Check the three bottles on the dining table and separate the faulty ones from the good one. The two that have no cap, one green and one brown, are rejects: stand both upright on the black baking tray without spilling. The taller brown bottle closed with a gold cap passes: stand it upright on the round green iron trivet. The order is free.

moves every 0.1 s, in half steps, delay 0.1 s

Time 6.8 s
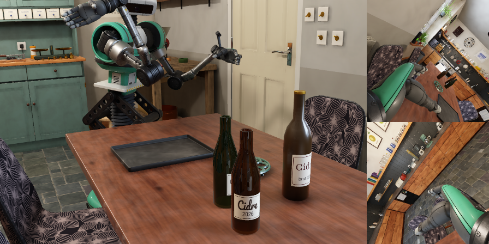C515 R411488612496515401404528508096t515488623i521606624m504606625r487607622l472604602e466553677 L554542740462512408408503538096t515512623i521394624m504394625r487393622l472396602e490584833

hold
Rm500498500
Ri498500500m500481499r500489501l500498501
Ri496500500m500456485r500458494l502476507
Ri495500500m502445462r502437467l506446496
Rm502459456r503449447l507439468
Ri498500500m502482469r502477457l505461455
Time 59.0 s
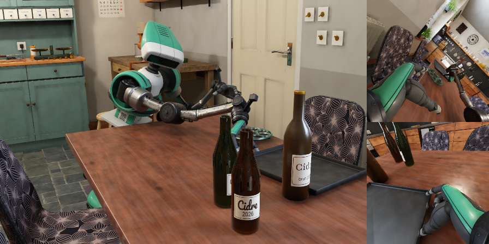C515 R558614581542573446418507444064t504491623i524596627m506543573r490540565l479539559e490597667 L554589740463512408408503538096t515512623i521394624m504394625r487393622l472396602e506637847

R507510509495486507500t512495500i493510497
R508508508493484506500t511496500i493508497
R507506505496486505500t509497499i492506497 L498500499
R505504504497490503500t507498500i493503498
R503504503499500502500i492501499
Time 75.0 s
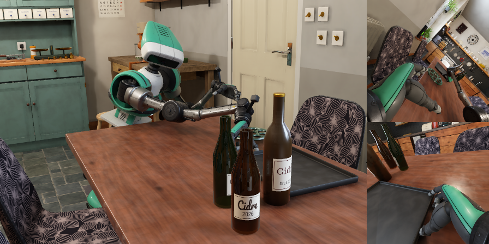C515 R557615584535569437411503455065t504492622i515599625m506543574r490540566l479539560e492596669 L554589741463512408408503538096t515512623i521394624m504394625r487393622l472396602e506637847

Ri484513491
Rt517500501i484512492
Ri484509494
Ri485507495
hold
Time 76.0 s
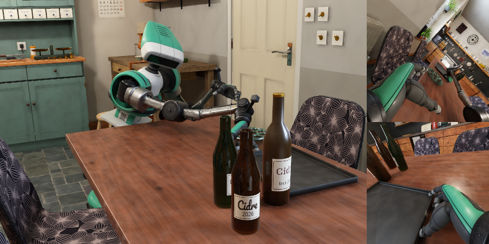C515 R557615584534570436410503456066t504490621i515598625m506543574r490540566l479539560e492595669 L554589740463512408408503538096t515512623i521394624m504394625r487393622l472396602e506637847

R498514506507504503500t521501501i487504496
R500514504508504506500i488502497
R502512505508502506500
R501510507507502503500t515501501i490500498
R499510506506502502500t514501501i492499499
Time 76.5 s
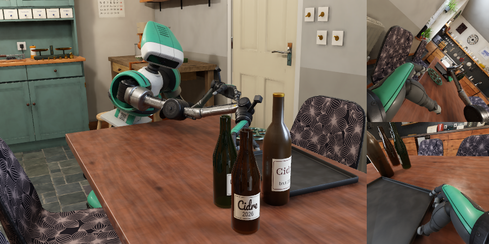C515 R558615585533574441414498449066t511491623i511600624m506543574r490540566l479539560e493593670 L554589740463512408408503538096t515512623i521394624m504394625r487393622l472396602e506637847

R500508504504504500500i493498499
R500508504t511500500i494497500
R498508504503506497500i495496500
Rt509500500i496496500
Ri497495500
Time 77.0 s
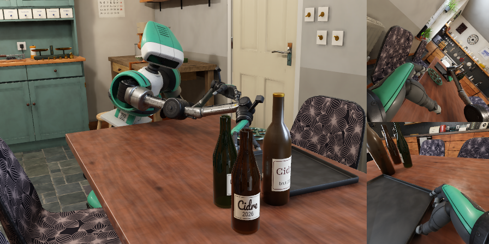C515 R559615585532576443415497447066t514491623i511600625m506543574r490540566l479539560e494593670 L554589740463512408408503538096t515512623i521394624m504394625r487393622l472396602e506637847

hold
R499508502t506501500i498496501
R499504502i499496501 L501506498
Rt505501500i499495501e502516494 L503516499e504508506
Ri499494501e502538490 L503524499e510516511
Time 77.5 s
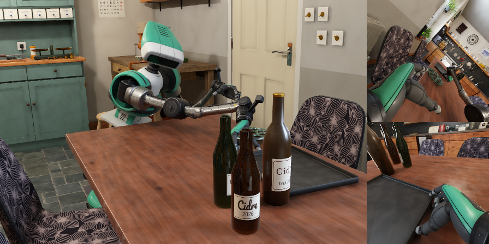C515 R559615585532576443415497448065t514491623i513599625m506543574r490540566l479539560e494592670 L554590740463512408408503538096t515512623i521394624m504394625r487393622l472396602e506637847

R499508502i499495501e503544488 L501524498e515520511
R500508500i499495501e503530493 L500512500e514514508
L498500499e510502507
R498506499 L498496499
Ri498495501
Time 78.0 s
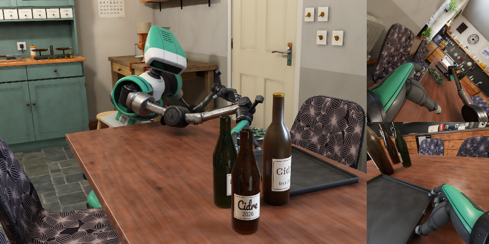C515 R559616586532576443414498449064t515491623i515597626m506543574r490540566l479539560e494601668 L554593740463512408408504538096t515512623i521394624m504394625r487393622l472396602e509640850

hold
hold
hold
R500506500
Ri499497500
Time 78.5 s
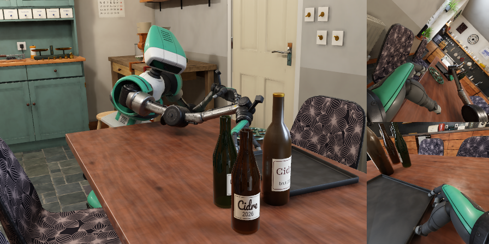C515 R559616585532576443414498449064t515491623i515597626m506543574r490540566l479539560e494601668 L554593740463512408408503538096t515512623i521394624m504394625r487393622l472396602e509640850

hold
hold
Ri498498500
hold
hold
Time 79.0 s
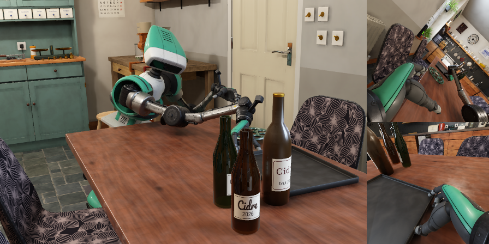C515 R559616586532576443414498449064t515491623i516596626m506543574r490540566l479539560e494601668 L554593740463512408408503538096t515512623i521394624m504394625r487393622l472396602e509640850

hold
Ri498497501
hold
hold
hold
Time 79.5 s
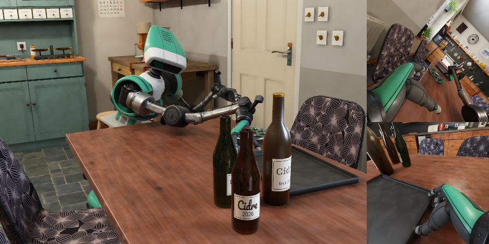C515 R559616586532576443414498449065t515491623i516597626m506543574r490540566l479539560e494601668 L554593740463512408408503538096t515512623i521394624m504394625r487393622l472396602e509640850

Ri498497500
hold
Ri498498500
Ri498499500
hold
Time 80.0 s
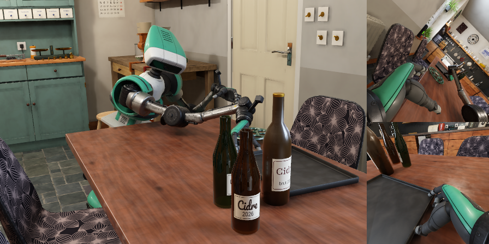C515 R559616586532576443414498449064t515491623i516597626m506543574r490540566l479539560e494601668 L554593740463512408408503538096t515512623i521394624m504394625r487393622l472396602e509640850

hold
R508506501500506500500
R513506501i498499500
R506504492
R495504481501500498500i497499500
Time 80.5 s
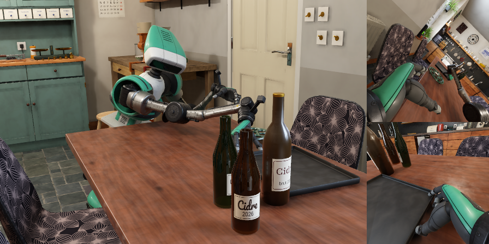C515 R560616586531576443413498450065t515491623i516598626m506543574r490540566l479539560e496597669 L554593740463512408408503538096t515512623i521394624m504394625r487393622l472396602e509640850

R490504478501498498500t504502501
R490504478
R487504484501506498500
R485506489500512496500i499501499 L500500500
R482508492497516492500t504502500i499502499
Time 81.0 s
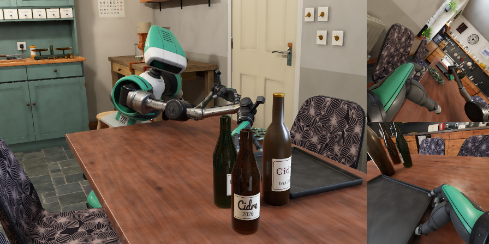C515 R560616582532575443414499450065t514489623i515596626m506543574r490540566l479539560e496594668 L554593740463512408408503538096t515512623i521394624m504394625r487393622l472396602e509640850

R480508491496518489500
R475510492497520492500
R473510493498520495500i495505498
R472510494500518496500i495506498
R472510494501516498500i493507498
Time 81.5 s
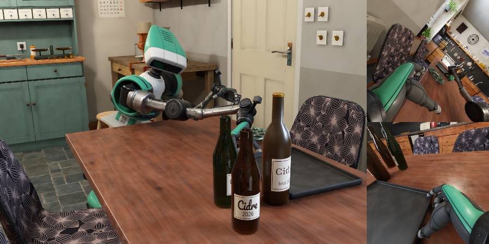C515 R557615580532571438410504458067t506486621i519592627m506543574r490540566l479539560e496593668 L554594741463512408408503538096t515512623i521394624m504394625r487393622l472396602e509640850

R471512496502516501500i492508497
R471512496502518501500i491508497
R471512496i490509497
R470512498500518500500
R472512499501520498500i489509497
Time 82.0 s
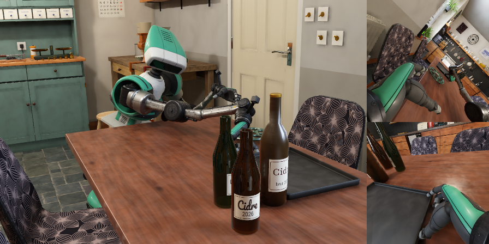C515 R555615579531571437409504460067t504486620i520592627m506543574r490540566l479539560e495595667 L554594741463512408408503538096t515512623i521394624m504394625r487393622l472396602e508640850

R473512497503520499500i488509496
R475514498i487510495
hold
Rt517506503i488511495
Rt518506503i487511495
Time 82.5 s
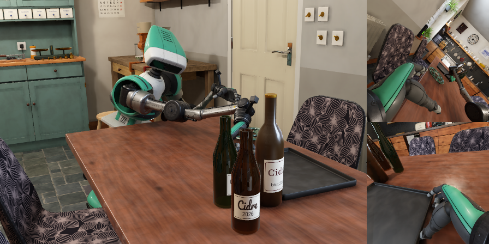C515 R553615579529571437408504462067t502486620i518594626m506543574r490540566l479539560e494595667 L554594741463512408408503538096t515512623i521394624m504394625r487393622l472396602e508640850

hold
Rt519505503i487510495
Rt519505503i486510495
hold
Rt520505503i486509495
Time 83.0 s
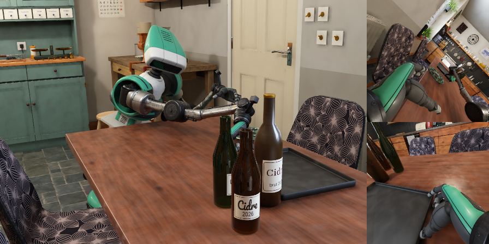C515 R553615579529571437408504462067t502487620i517595626m506543574r490540566l479539560e494595667 L554594741463512408408503538096t515512623i521394624m504394625r487393622l472396602e508640850

Rt520504503
Rt521504502
R480516502
Ri486509495
Rt524504502i486508495
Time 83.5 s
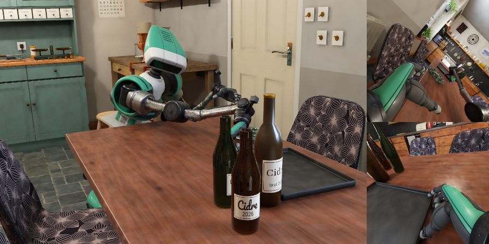C515 R553615579529571437408504461067t502487620i516595626m506543574r490540566l479539560e494595666 L554594741463512408408503538096t515512623i521394624m504394625r487393622l472396602e509640850

Rt523504503
Rt523505503
Rt522505503i486508496
Rt520505503i486508496
hold
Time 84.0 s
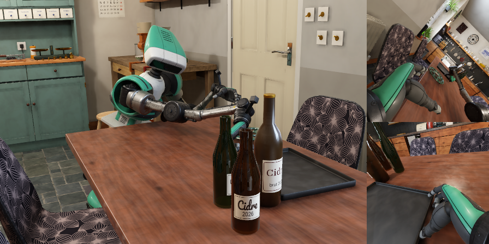C515 R553615579529571437408503461067t503487621i516594626m506543574r490540566l479539560e494595666 L554594741463512408408503538096t515512623i521394624m504394625r487393622l472396602e509640850

hold
Rt521504502
hold
Ri485508495
Rt524504503
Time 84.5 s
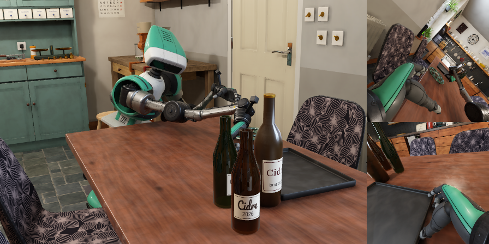C515 R553615579529571436408503461067t502487620i516594626m506543574r490540566l479539560e494595666 L554594741463512408408503538096t515512623i521394624m504394625r487393622l472396602e509640850

R478516501
R476516500502520496500
R474516500502522496500t521506503
R472516499503522497500t522506503i485511494
R470516498503522497500
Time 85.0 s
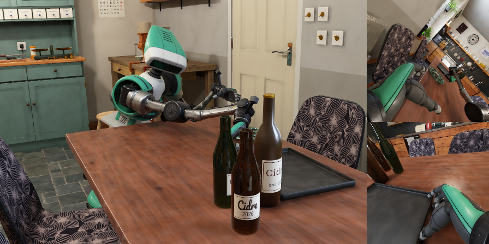C515 R553615578528571436407503463068t502485620i516592627m506543574r490540566l479539560e494595666 L554594741463512408408503538096t515512623i521394624m504394625r487393622l472396602e508640850

R468516497t523506503i485512494
R470516498502520496500i486511494
R472516499502520496500
Rt523504502i488509495
hold
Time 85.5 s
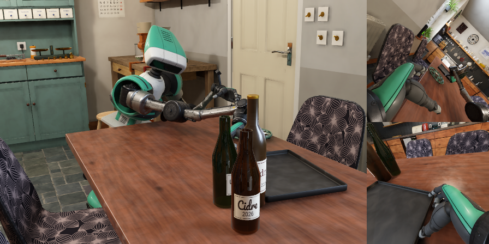C515 R550615578525571434406502466068t504487621i514595626m506543574r490540566l479539560e494595666 L554594741463512408408503538096t515512623i521394624m504394625r487393622l472396602e509640850

Ri488509495
hold
Rt523504502i489509495
hold
hold
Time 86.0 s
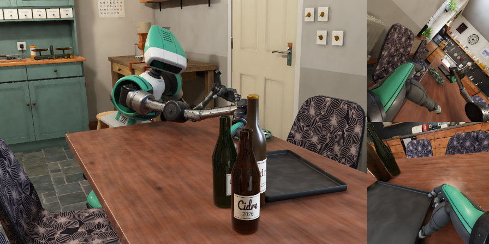C515 R550615578525571434406502466068t505487621i514595626m506543574r490540566l479539560e494595666 L554594741463512408408503538096t515512623i521394624m504394625r487393622l472396602e509640850

Rt523504502i489509496
Ri490509496
Rt524504502
hold
Ri490509496
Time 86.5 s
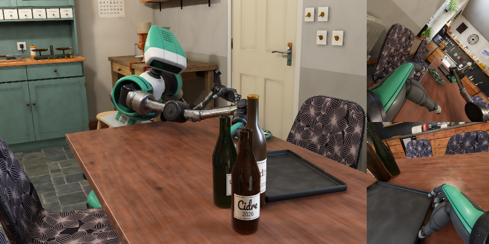C515 R550615578525571434406502467068t505486621i515595626m506543574r490540566l479539560e494595666 L554594741463512408408503538096t515512623i521394624m504394625r487393622l472396602e509640850

Rt524505502
hold
hold
hold
hold
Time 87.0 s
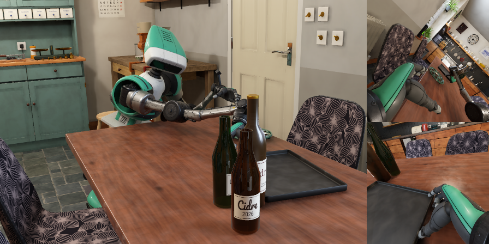C515 R550615578524571434406502467068t506486621i515595626m506543574r490540566l479539560e494595666 L554594741463512408408503538096t515512623i521394624m504394625r487393622l472396602e509640850

Rt525505502
Ri490510495
hold
hold
hold
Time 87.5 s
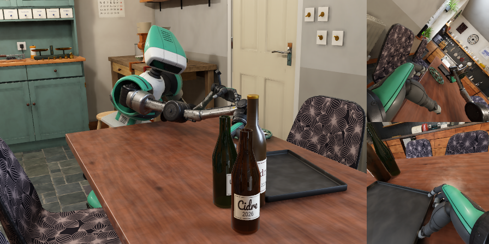C515 R550615578524571434406502467068t506486621i516594626m506543574r490540566l479539560e494595666 L554594741463512408408503538096t515512623i521394624m504394625r487393622l472396602e509640850

Ri490510496
Ri490509496
hold
hold
Rt525505501
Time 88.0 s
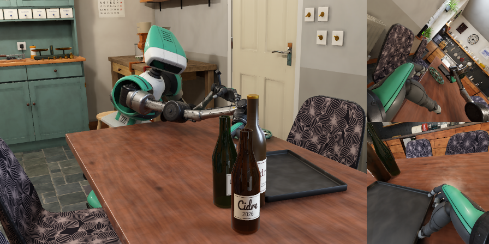C515 R550615578525571435406502467068t506486621i516594626m506543574r490540566l479539560e494595666 L554593741463512408408503538096t515512623i521394624m504394625r487393622l472396602e509640850

Ri490508497
hold
R482512497502516494500
Rt525504501
Rt526504501i489507496
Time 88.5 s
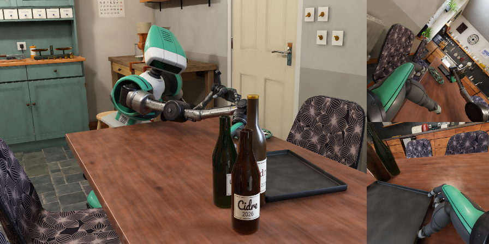C515 R550615578524572435406502467068t506486621i516595626m506543574r490540566l479539560e494595666 L554593741463512408408503538096t515512623i521394624m504394625r487393622l472396602e509640850

R483514499
Rt525505502
Rt524505502
R483512499t520506502i489509496
Rt521506502 L499500497
